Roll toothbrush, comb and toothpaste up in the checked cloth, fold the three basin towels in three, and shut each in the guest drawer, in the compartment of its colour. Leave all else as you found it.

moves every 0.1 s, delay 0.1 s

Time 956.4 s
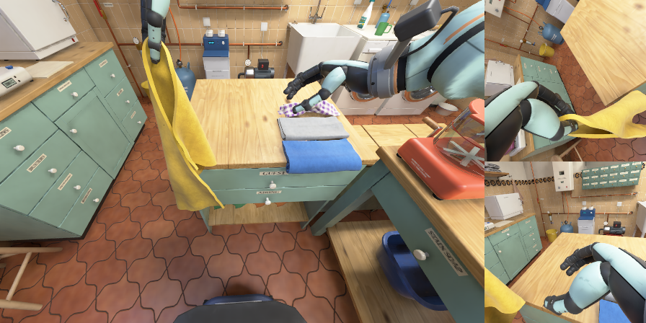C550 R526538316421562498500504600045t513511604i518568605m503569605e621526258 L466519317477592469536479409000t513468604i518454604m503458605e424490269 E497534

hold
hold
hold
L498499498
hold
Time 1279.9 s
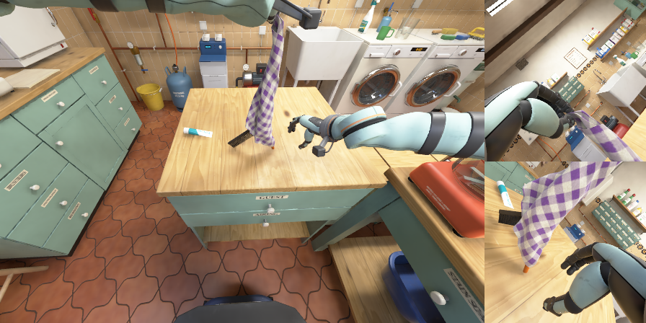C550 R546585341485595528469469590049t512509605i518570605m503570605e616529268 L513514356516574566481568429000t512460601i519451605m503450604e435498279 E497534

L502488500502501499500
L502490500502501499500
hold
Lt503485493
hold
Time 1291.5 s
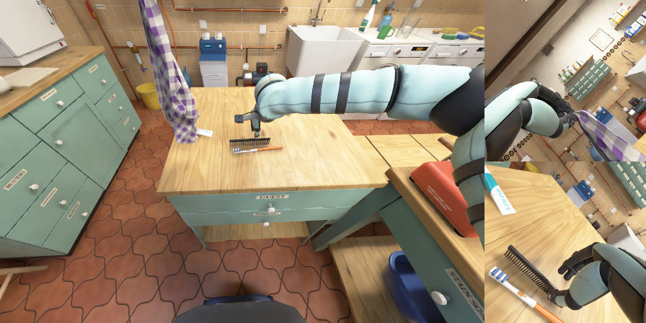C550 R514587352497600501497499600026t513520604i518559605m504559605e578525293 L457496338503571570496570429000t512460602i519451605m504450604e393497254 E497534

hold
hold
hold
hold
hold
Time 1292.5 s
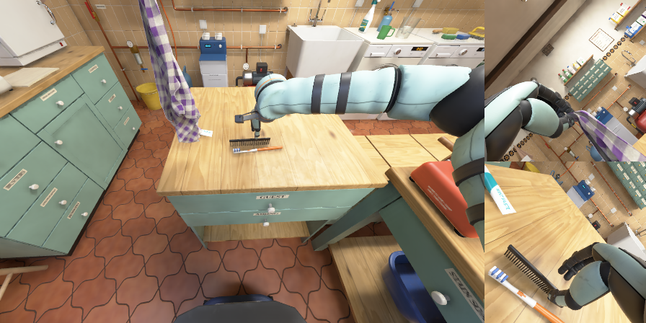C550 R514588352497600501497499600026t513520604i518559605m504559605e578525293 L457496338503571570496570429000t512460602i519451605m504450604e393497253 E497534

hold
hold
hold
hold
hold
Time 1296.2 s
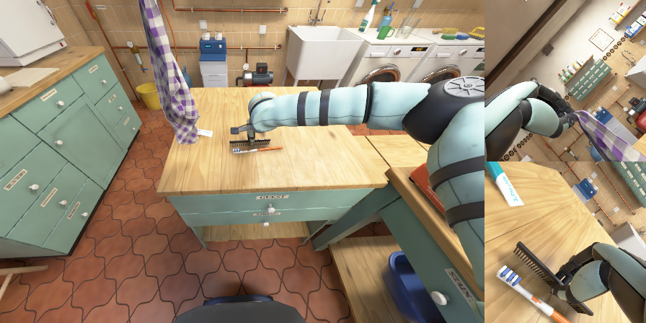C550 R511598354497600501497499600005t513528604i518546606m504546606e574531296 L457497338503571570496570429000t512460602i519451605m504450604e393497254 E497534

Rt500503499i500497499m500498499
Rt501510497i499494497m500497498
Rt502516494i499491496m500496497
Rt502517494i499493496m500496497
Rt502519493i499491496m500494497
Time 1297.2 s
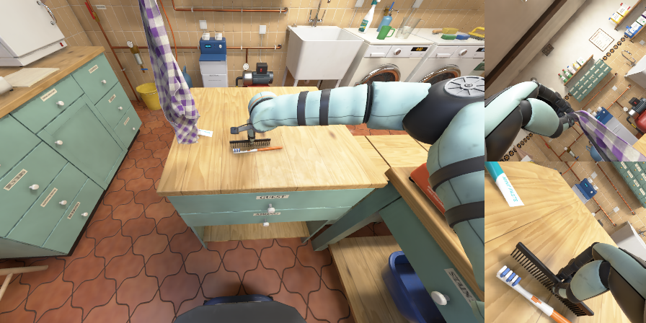C550 R511597354497600501497499600000t513531604i518543606m502543605e574531296 L457497338503571570496570429000t512460602i519451605m504450604e393497254 E497534

R501488499
R508489500
R515491502i499488495m501493497
R519492504
R519493504
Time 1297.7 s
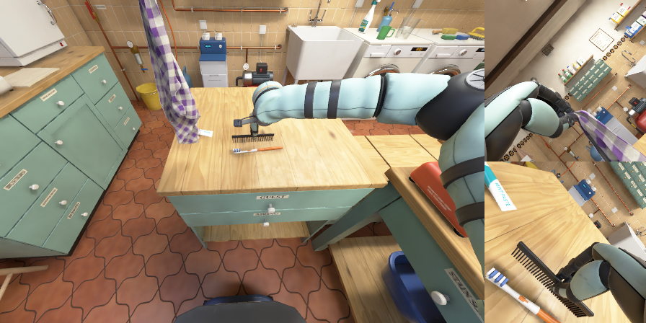C550 R514592355497600501497499600000t513531604i518543606m502543605e577528294 L457497338503571570496570429000t512460602i519451605m504450604e393497254 E497534

R518492503
R519492503
R526494503
R534497504
R537499504500501500500e521501491
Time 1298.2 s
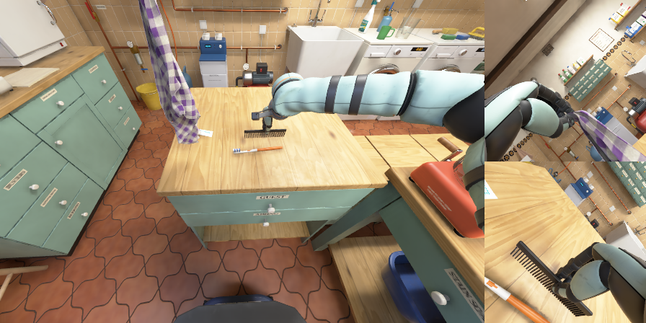C550 R526589357497600501497499600000t513531604i519543606m502543606e585527291 L457497338503571570496570429000t512460602i519451605m504450604e393497254 E497534

R538501504e519501491
R537501505500501500500
R536500507500502500500
R537500507
R538500507
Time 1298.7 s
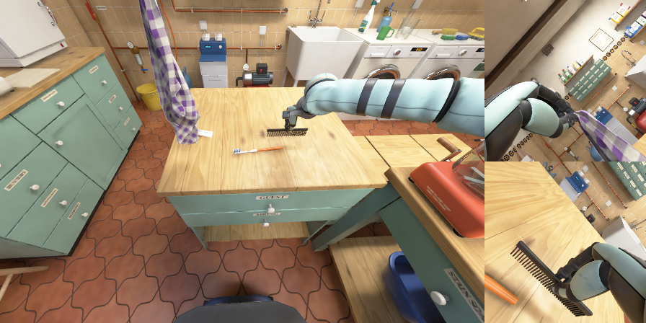C550 R546590360497600501500499600000t513531604i519543606m502543606e597528286 L457497339503571570496570429000t512460602i519451605m504450604e393497254 E497534

R538499506500501500500
R536500505
R526503503
R516507502
R512509501
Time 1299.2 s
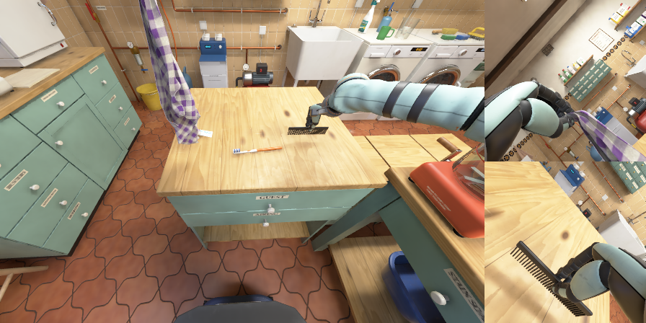C550 R565591364497600500501500600000t513531604i519543606m502543606e604531281 L457497339503571570496570429000t512460602i519451605m504450604e393497254 E497534

R510509500
R505506499
R501505498
R499504498
R498504498t502517494i497487494
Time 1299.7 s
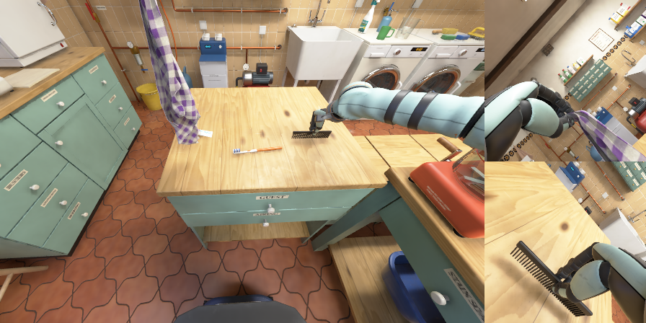C550 R570596364497600500501500600000t513531604i519543606m502543606e606534280 L457497339503571570496570429000t512460602i519451605m504450604e393497254 E497534

hold
hold
hold
hold
hold
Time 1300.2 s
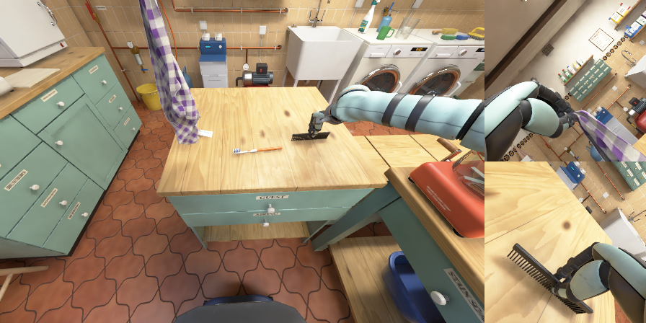C550 R570598364497600500501500600000t513530605i520541605m502543606e606535281 L457497339503571570496570429000t512460602i519451605m504450604e393497254 E497534

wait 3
Rt502509497i497494497m501496498
Rt501500500i500499500m500499500
Rt500499500i500501500m500501500
Rt500499500i501501500m500502500
Rt499498499i500501500m500503499
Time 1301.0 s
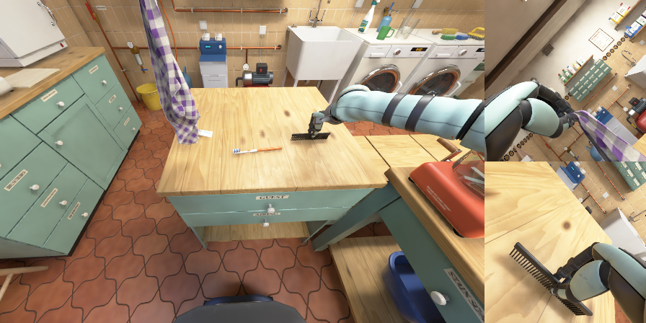C550 R570598364497600500501500600002t513528605i521543606m502543606e606535281 L457497339503571570496570429000t512460602i519451605m504450604e393497254 E497534

Rt500498500i501504501m500503500
Rt500497500i501511501m500506500
Rt500498500i500513499
Rt500500499i498509500m501503500
Rt500503500i498503500
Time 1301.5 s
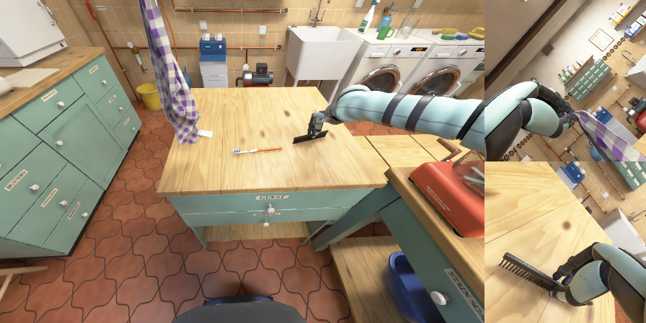C550 R570598364497600500501500600011t513524605i521547606m503549605e606535281 L457497339503571570496570429000t512460602i519451605m504450604e393497254 E497534

Rt500499500i498504500m501504500
Rt500499500i499502500
Rt500499500
hold
Rt500496500i500505500m500505500
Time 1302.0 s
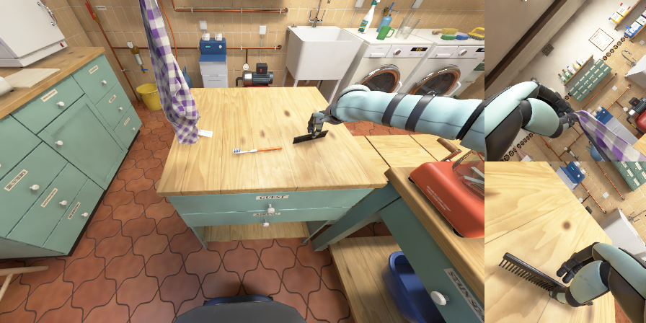C550 R570598364497600500501500600017t513524605i518554606m504554605e606535281 L457497339503571570496570429000t512460602i519451605m504450604e393497254 E497534

hold
hold
hold
hold
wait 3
R499491499
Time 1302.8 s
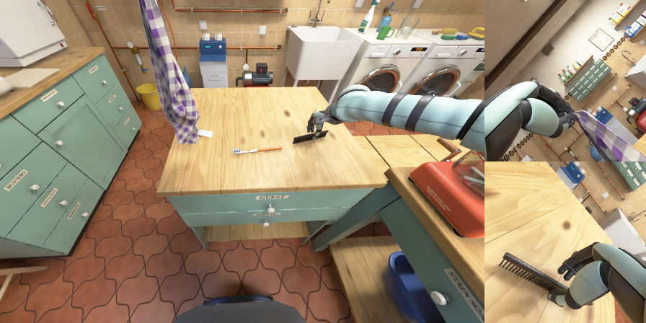C550 R570598364497600500501500600025t513520604i518559606m504558606e606535281 L457497339503571570496570429000t512460602i519451605m504450604e393497254 E497534

R500484500
R500482499e497491501
R497483498t500499500m500501500 Le502499501
R484488493
R471493488500499500500i500501500
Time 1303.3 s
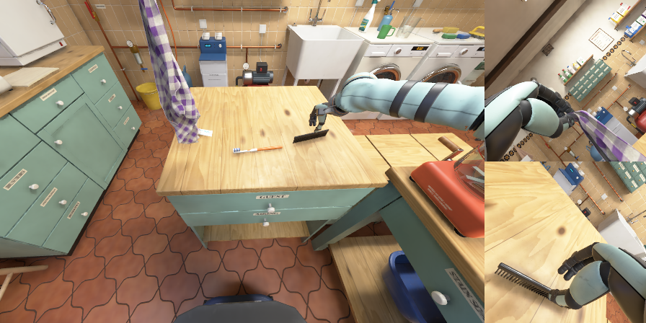C550 R568590363497600501501499600026t513520604i518559606m504559606e605530280 L457496338503571570496570429000t512460602i519451605m504450604e393497253 E497534

R467497488500498500500t500499500
R466497489500498500500t500499500m500501500
R466499488500498500500
R465500488500498500500t500499500i500501500
R465499487500498500500t500499500
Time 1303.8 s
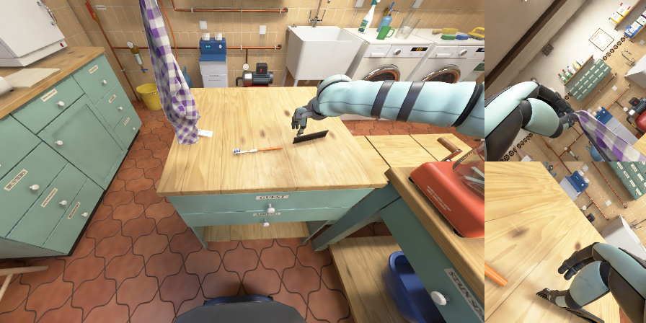C550 R550590358497600501497499600028t512519604i518560606m504560606e601528283 L457497339503571570496570429000t512460602i519451605m504450604e393497253 E497534

R465499487500498500500t500498500m500501500
R466499487500498500500
R467498488500498500500i500501500m500501500
R467498488500498500500
R468499489500498501500
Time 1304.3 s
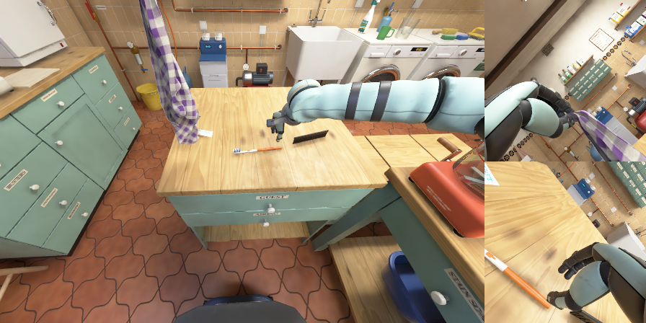C550 R530590352497600501494499600031t512517604i518561606m504561606e592527288 L457497339503571570496570429000t512460602i519451605m504450604e393497253 E497534

R477502492e483500508
R486506494
R490510495
R491509496500500500500
R494505496
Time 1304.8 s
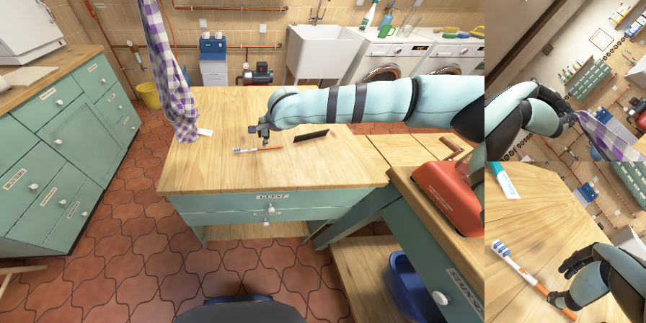C550 R520593348497600500492499600031t512517604i518561606m504561606e585527291 L457496338503571570496570429000t512460602i519451605m504450604e393496253 E497534

hold
R500499499
hold
R501499499
R500502498500499500500
R499506498t500501500i500499500m500499500
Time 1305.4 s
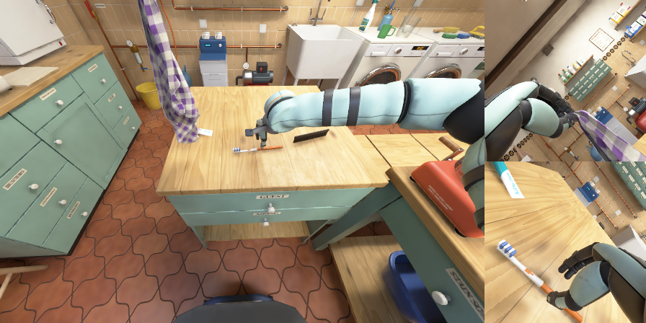C550 R519595348497600500492500600031t512517604i518561606m504561606e584528292 L457496338503571570496570429000t512460602i519451605m504450604e393496253 E497534

R499508497500498500500
R500508497
R500506497
R500503498
R500503498
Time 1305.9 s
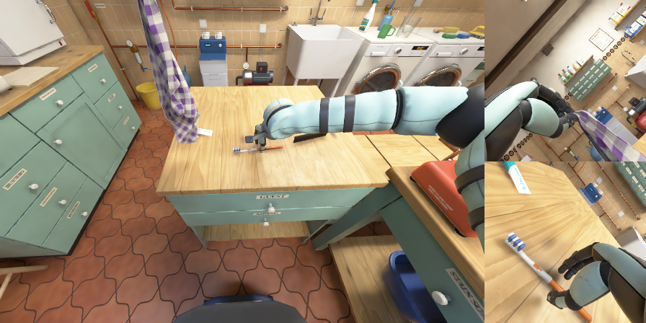C550 R519599347497600500490500600030t512518604i518561606m504560606e584530293 L457496338503571570496570429000t512460602i519451605m504450604e393496253 E497534

R501503498
R501503499
R501503499
R501502499
hold
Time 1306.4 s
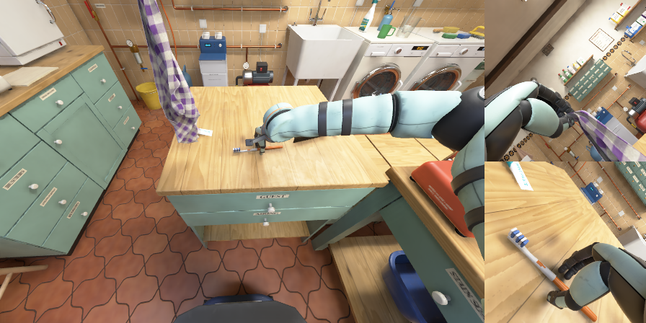C550 R519602347497600500490500600029t512518604i518561606m504560606e584532293 L457496338503571570496570429000t512460602i519451605m504450604e393496253 E497534

hold
R500499499i499500500
Rm500501500
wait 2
R501499499
hold
Ri500501499
hold
Rt500505500i500495500m500495500
Ri500497501
Ri500497501m500495500
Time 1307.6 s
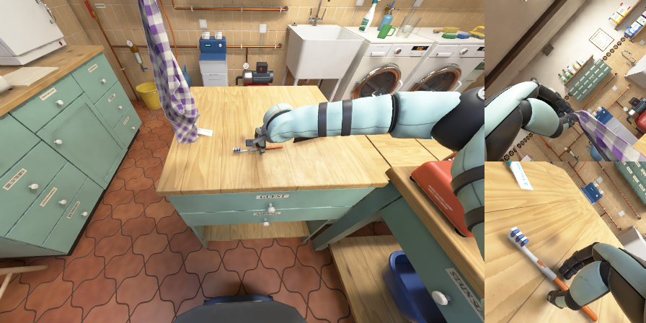C550 R519602347497600500490500600026t512520604i517559605m504559605e584532293 L457496338503571570496570429000t512460602i519451605m504450604e393496253 E497534

Rt500504500i500495500m500495500
Rt500504500i500494500m500495500
Rt500504500i500493500m500495500
Rt500504500i500493500m500494500
Rt500504500i500493499m500494500
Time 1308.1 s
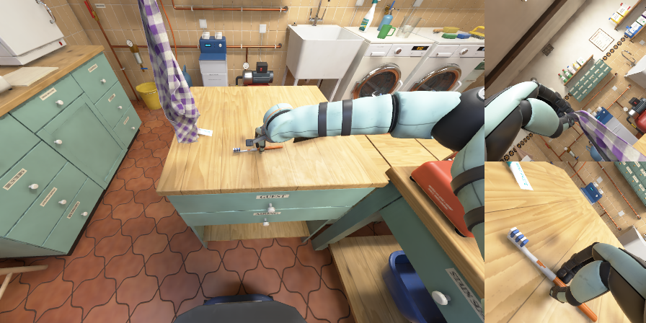C550 R519602347497600500490500600014t513526604i517553606m504552606e584532293 L457496338503571570496570429000t512460602i519451605m504450604e393496253 E497534

Rt500504500i500492499m500494500
Rt500499500i500493500m500499500
R500498499t500504499i500497499m500498499
R500495499t501511496i500495497m500497498
R500492499t502518494i500492495m500495497
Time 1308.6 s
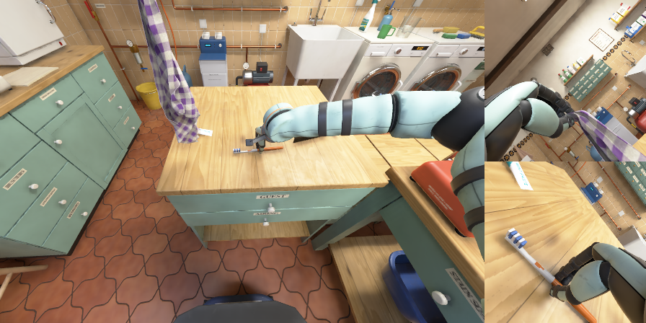C550 R519601347497600500490500600008t512526605i517547606m504548606e584532293 L457496338503571570496570429000t512460602i519451605m504450604e393496253 E497534

R500491498t502518494i499491496
R505490497i499490496m500494497
R515489497
R521488496
R521488495
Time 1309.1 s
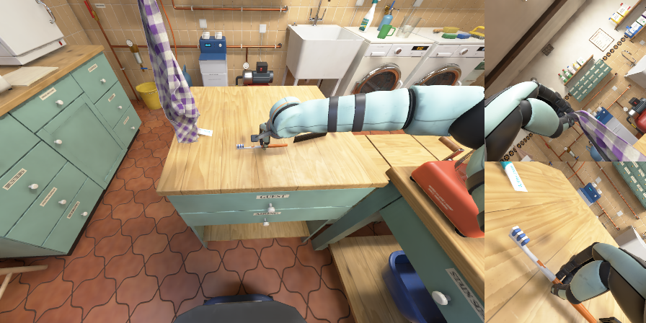C550 R523597346497600500490500600006t513529604i517548605m503547605e587530291 L457496338503571570496570429000t512460602i519451605m504450604e393496253 E497534

R524491495
R530495495500502500500e520496488
R534499495500503500500e521497486
R535501495500503500500
R535500495500503500500
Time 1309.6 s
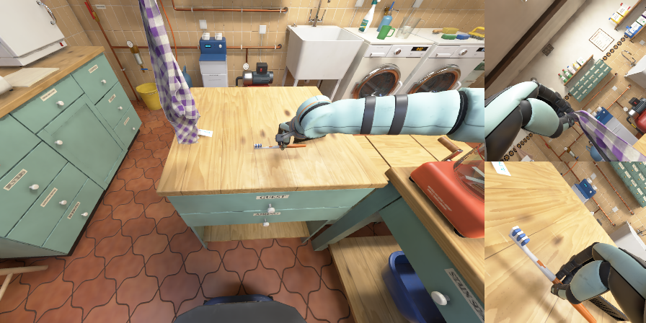C550 R539595344496600501493499600006t513529604i517548605m503547605e599528284 L457497339503571570496570429000t512460602i519451605m504450604e393497253 E497534

R537500494499503499500
R537499495499503499500
R536499496500503500500
R537499496500503500500
R536500496500503500500
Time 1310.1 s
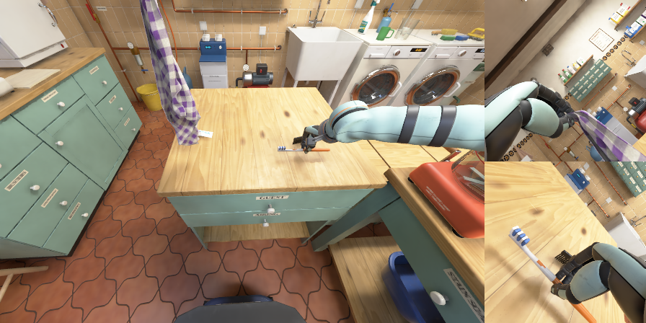C550 R559596342497600501499499600006t513529604i517548605m503547605e611528274 L457497339503571570496570429000t512460602i519451605m504450604e393497253 E497534

R529502497
R519504497500501499500
R512507498
R510508499
R508506498
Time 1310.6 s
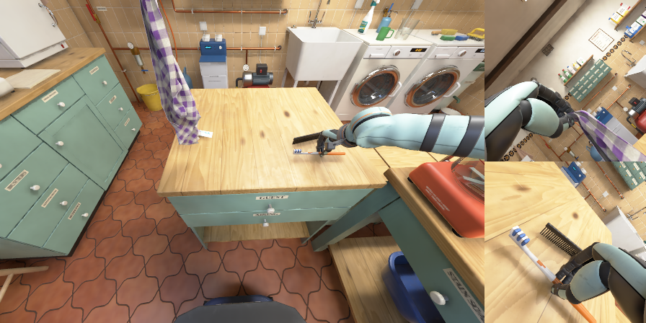C550 R571600341497600500501500600006t513529604i517548605m503547605e617530267 L457497339503571570496570429000t512460601i519451605m504450604e393497254 E497534

R503505498
R500504499
R499504500
R499503500
Rt500515495
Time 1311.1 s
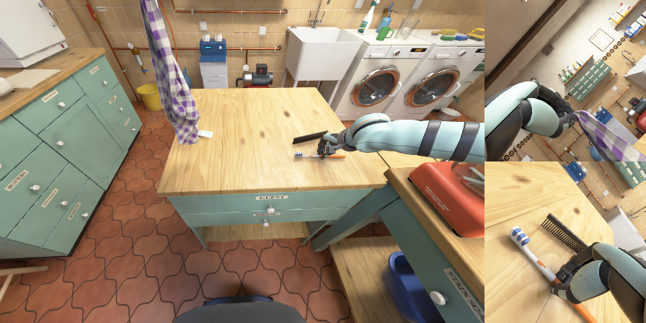C550 R573603341497600501501500600006t513529604i517548605m503547605e618531267 L457497339503571570496570429000t512460601i519451605m504450604e393497254 E497534

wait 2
Rt500508498i500495498m500497499
Rt501500500i500500501m500499500
Rt500499500i500501500m500501500
Rt500498500i500502500m500502500
hold
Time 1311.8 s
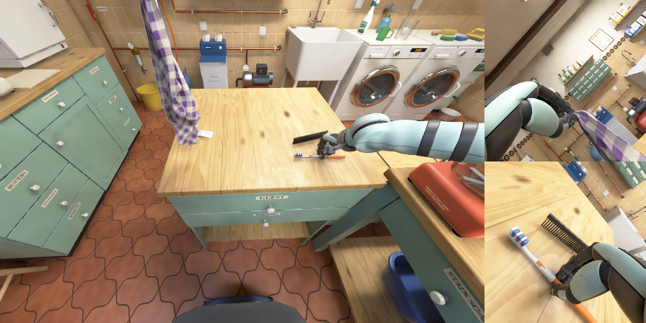C550 R573603341497600501501499600008t513527605i517548606m503548605e618531267 L457497339503571570496570429000t512460601i519451605m504450604e393497254 E497534

hold
Rt500496500i500506500m500505500
Rt500493500i500508500m500507500
Rt500492500i500509500
Rt500493500i500508500
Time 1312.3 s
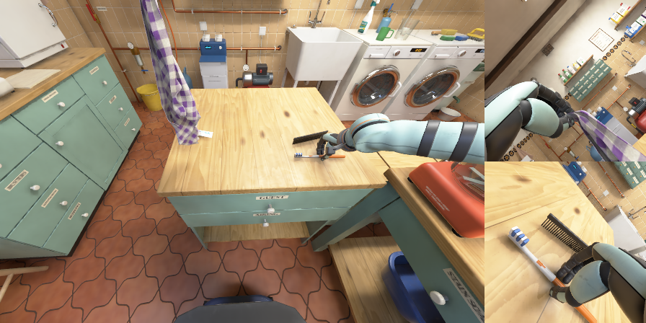C550 R573603341497600501501500600017t513524604i517554605m503554605e618531267 L457497339503571570496570429000t512460601i519451605m504450604e393497254 E497534

Rt500495500m501501500
hold
Rt500492500i500507500m501506500
Rt500492500i500507500m500507500
Rm500508500
